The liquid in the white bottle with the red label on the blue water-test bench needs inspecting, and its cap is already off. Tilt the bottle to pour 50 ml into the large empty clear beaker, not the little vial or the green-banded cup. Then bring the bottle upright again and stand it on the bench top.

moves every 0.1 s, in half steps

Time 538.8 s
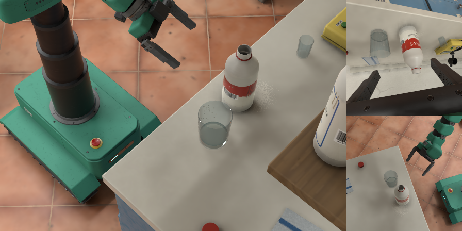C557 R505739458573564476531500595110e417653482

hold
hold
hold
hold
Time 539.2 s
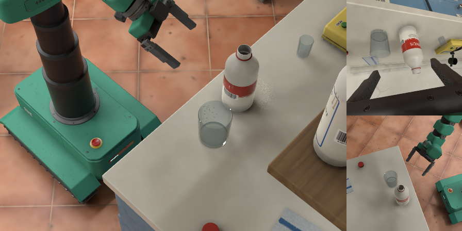C557 R505739458573564476531500595110e417653482

done
